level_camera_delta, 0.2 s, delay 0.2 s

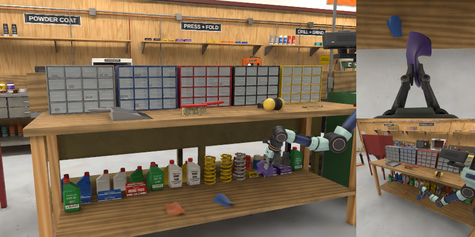R 525 538 1571, -13 92 36, 94 0 35, 8. Base. Camera 1132, 0 15 99, 100 1 0

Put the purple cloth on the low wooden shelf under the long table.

R561563587501494501497 B500500500
